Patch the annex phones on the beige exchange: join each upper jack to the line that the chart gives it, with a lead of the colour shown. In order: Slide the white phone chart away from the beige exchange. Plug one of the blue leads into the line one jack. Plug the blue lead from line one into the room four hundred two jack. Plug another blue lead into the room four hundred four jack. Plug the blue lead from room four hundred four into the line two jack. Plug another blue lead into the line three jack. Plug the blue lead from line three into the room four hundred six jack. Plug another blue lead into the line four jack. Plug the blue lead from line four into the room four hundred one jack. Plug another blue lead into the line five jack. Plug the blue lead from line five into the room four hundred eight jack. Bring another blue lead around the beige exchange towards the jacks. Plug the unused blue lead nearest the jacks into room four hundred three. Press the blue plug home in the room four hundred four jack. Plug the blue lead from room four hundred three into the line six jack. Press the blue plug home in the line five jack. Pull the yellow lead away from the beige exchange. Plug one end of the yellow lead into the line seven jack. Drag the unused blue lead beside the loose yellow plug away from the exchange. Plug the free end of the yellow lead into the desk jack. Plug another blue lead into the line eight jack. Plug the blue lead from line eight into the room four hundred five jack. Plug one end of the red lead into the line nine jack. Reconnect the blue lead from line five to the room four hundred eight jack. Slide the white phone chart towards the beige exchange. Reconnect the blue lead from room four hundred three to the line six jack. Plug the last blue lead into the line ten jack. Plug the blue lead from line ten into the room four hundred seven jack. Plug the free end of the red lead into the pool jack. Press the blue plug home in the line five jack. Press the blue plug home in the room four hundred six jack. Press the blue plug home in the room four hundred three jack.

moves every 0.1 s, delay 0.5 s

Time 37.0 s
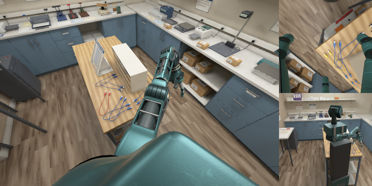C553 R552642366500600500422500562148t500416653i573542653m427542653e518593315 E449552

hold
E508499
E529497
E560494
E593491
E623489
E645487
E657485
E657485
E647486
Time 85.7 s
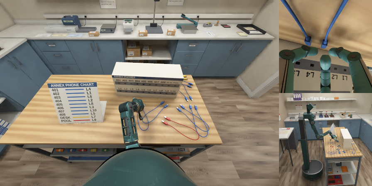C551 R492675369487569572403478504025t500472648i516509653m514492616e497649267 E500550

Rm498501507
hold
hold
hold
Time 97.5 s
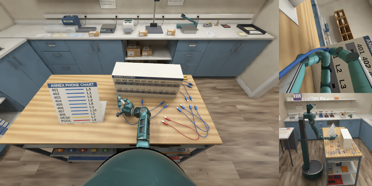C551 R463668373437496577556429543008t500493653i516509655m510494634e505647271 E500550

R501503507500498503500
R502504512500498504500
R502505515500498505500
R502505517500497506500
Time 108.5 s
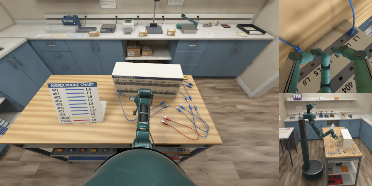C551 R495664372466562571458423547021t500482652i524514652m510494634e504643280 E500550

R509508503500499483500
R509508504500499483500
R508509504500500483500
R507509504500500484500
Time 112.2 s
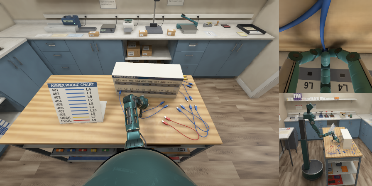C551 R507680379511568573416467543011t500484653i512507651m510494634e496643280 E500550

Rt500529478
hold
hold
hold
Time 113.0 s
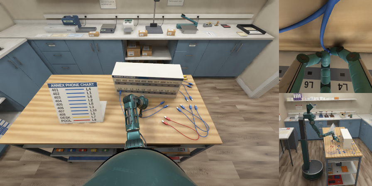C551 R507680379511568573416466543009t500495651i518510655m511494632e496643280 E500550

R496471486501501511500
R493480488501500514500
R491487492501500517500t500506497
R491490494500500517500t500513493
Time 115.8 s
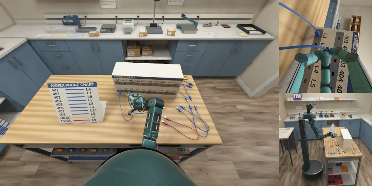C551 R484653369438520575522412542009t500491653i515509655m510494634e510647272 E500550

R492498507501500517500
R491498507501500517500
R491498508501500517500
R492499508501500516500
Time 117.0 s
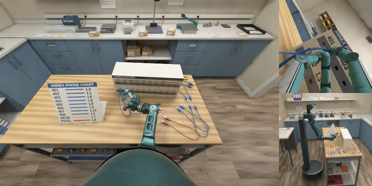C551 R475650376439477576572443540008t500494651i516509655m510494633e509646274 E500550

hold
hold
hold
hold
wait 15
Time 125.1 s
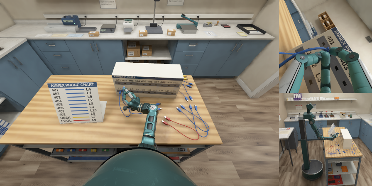C551 R475650376439477576572443540008t500494651i517510655m510494633e509646275 E500550

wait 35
R500499502500500499500
R500498504500500497500
R501498506500500495500
R502498507500501493500
R503497509500501493500
R502497509500500493500
R501498507500500494500
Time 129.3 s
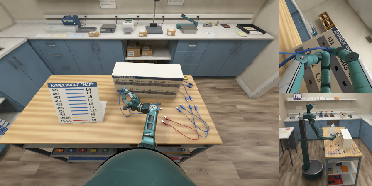C551 R475650376439477576571442540008t500494651i517510655m510494633e509646275 E500550

R501499504
R501499502
R501500501500500499500
R500500500
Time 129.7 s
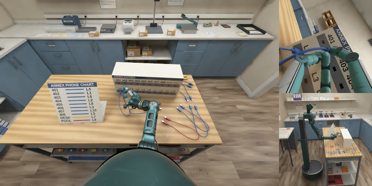C551 R476649380438483576566436539008t500494651i517510655m510494633e510645277 E500550

R500500500500500500500
hold
hold
hold
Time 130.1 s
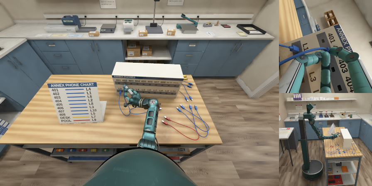C551 R476649381437485576563433539008t500494651i517510655m510494633e510644279 E500550

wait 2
R500500501501500502500
R500500503502500503500
R500500504
R499500504500499501500
R500500504
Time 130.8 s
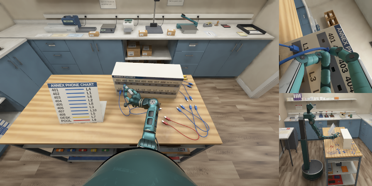C551 R476649381437486576563433539008t500494651i517510655m510494633e510643280 E500550

R500500504500500500500
R501500506
R500500507
R500500507
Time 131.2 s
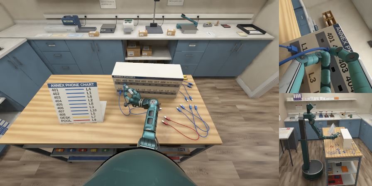C551 R476649382437483576565434538008t500494651i517510655m510494633e510643281 E500550

R500500507
R500499508
R500499509
R500500509
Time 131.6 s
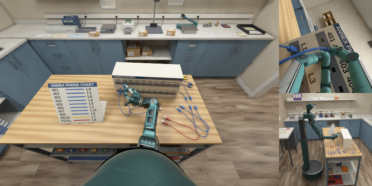C551 R476649384437482575565434539008t500494651i517510655m510494633e511642283 E500550

R500500509t500503499
Rt500504499
Rt500506498
Rt500509496
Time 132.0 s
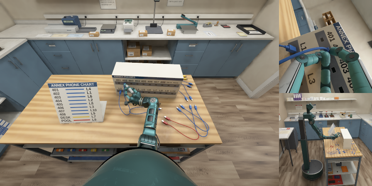C551 R476649385436482575564434539008t500494651i517510655m510494633e511641285 E500550

Rt500511494
Rt500513493
R499499504
R499499501
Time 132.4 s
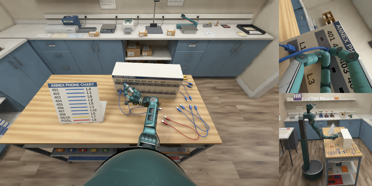C551 R476649386436482575564434539009t500493652i516509655m510494633e511640286 E500550

R499499499
R499499497
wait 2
R499499499
R500500500
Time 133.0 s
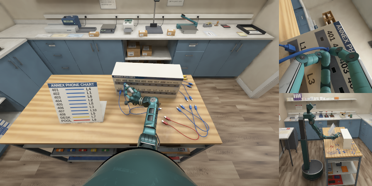C551 R476649386437483575564434539008t500493652i516509655m510494633e511641285 E500550

hold
hold
Rt500489501i501501499
Rt500489498i511506500
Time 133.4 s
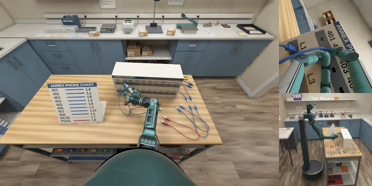C551 R476649385437483576565434539009t500493652i517510655m510494633e511641283 E500550

R499499500t500489498
Rt500486499i510506500
R500500500t500493502i501501499
Rt500498502i498499498
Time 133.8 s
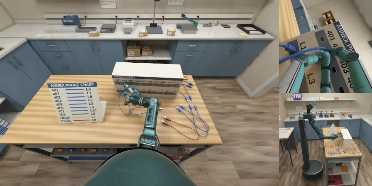C551 R476649385437483576565434539009t500493652i517510655m510494633e511641284 E500550

Rt500502502i497498498
Rt500502501
hold
hold
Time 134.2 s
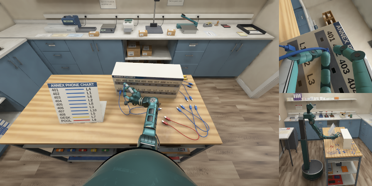C551 R476648385437483576565434539025t500480650i526515655m510494634e511641284 E500550

hold
R504499498
R509498495
R514498490
R517499486
R522498482
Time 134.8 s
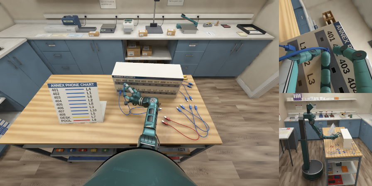C551 R476649385437483576565434539024t500478653i524514653m510494634e511641284 E500550

R524497481
R516498487
R506499495
hold
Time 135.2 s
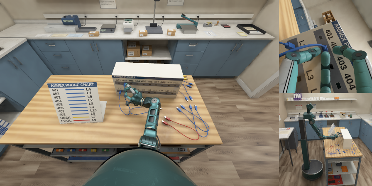C551 R479648383437483576565434539024t500478653i524514653m510494634e512642282 E500550

hold
hold
hold
R500497500
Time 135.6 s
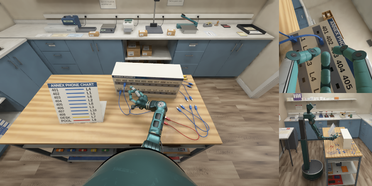C551 R488647377437483576565434539024t500478653i524514653m510494634e514644277 E500550

R500491500e500491500
R500483500e500482500
R500477500e500477500
R500476500e500478500
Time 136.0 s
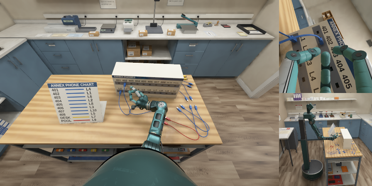C551 R488647376437483576565434539024t500478653i524514653m510494634e514644277 E500550

R500478500e500478500
R500486500e500482500
R500494500
hold
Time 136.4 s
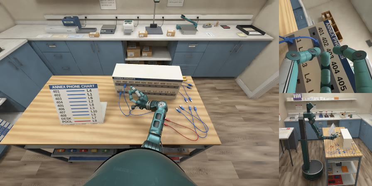C551 R488647376437482576565434539024t500478653i524514653m510494634e514645277 E500550

R500500500
hold
hold
R501502500498499497500
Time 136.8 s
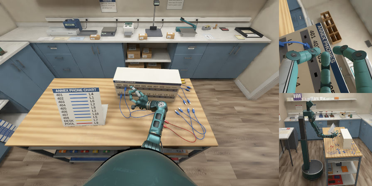C551 R488647376437483576565434539024t500478653i524514653m510494634e514645277 E500550

R503504500495499494500
R507508500492499491500
R509511500490499488500
R510513499488499487500
R510515499488501487500
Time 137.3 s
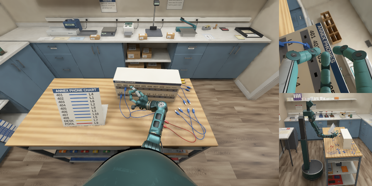C551 R488647376437483576564434539024t500478653i524514653m510494634e514644277 E500550

R510516499488502487500
R510517500488503487500
R510517501488503487500
R510518501488504487500
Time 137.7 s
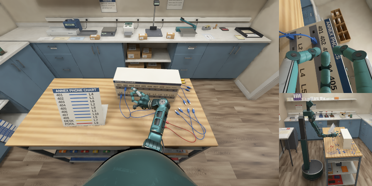C551 R491652376434501575554430548024t500478653i524514653m510494634e516643279 E500550

R510517501489505487500
R510516501489505487500
R510515500489506487500
R510515500490506486500
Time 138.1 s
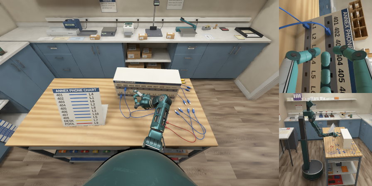C551 R495659376439526575542431558024t500478653i524514653m510494634e516642281 E500550

R510515499491507486500
R510513500491507486500
R511512500491508486500
R511510500492508486500
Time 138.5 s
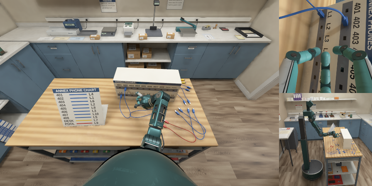C551 R500667376451548573534433566024t500478653i524514653m510494634e515641284 E500550

R510509499493508486500
R510508498493508486500
R510506498494509486500
R510505499494509486500
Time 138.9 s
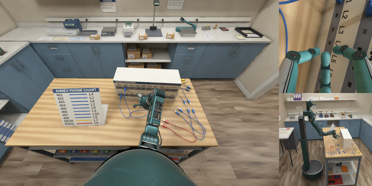C551 R505673376470565569527436572024t500478653i524514653m510494634e513640286 E500550

R509503499495509485500
R509502499495509485500
R508501498496508485500
R508500498496508485500
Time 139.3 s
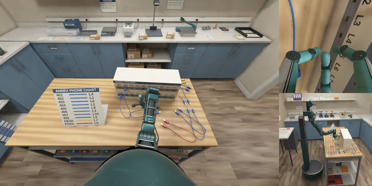C551 R510677376492576565523438575024t500478653i524514653m510494634e510639288 E500550

R507500497497508484500
R507498498497509484500
R507497497497508484500
R506497497497508485500
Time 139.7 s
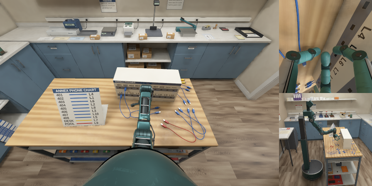C551 R515679375516579559520439577024t500478653i524514653m510494634e506638290 E500550

R506499495496507485500
R507499495496507484500
R508501493494507485500
R508505492492507486500
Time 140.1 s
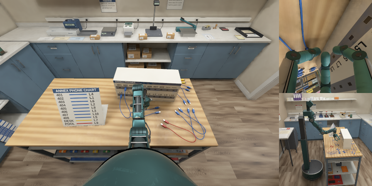C551 R518678374540575552515438577024t500478653i524514653m510494634e501636292 E500550

R511510488490507488500
R513514484488507490500
R515515480486507492500
R516513478486507494500
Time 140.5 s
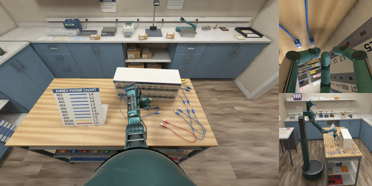C551 R522677372561566543510440579024t500478653i524514653m510494634e497634295 E500550

R513510481489506497500
R508507486492504499500
R504503493
hold
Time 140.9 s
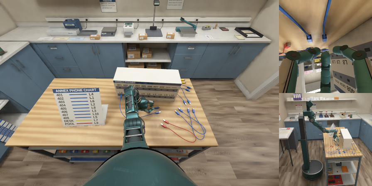C551 R527682366575560527508451587024t500478653i524514653m510494634e494629300 E500550

hold
hold
Ri493496500
hold
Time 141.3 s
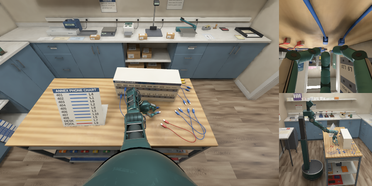C551 R532686358580559513513463592024t500478653i524514653m510494634e495624305 E500550

hold
hold
hold
hold
hold
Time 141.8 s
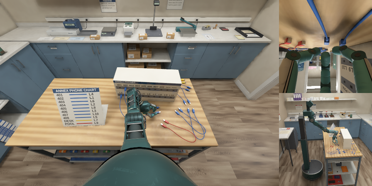C551 R532686358580559513513463592022t500478653i521512653m510494634e495624305 E500550

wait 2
R502505501499500506500
R505509502498499512500
R506510503498499510500
R505509502499500504500
R503508502
R502508500
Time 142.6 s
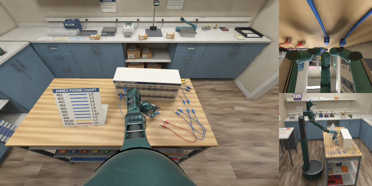C551 R532686358580559513513463592019t500478653i517510653m510494634e495624305 E500550

R501506500
R501504500
hold
hold
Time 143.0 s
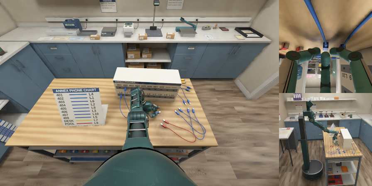C551 R534689359572568512516467593019t500478653i517510653m510494634e498622307 E500550

hold
hold
Rt500508500i486492496
hold
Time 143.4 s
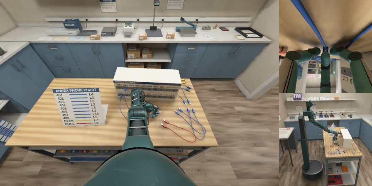C551 R535692359572568511516467593019t500478653i517510653m510494634e499620309 E500550

Ri486492495
Rt500507499i485491492
Rt500511496i485491491
Rt500516494
Rt500520491
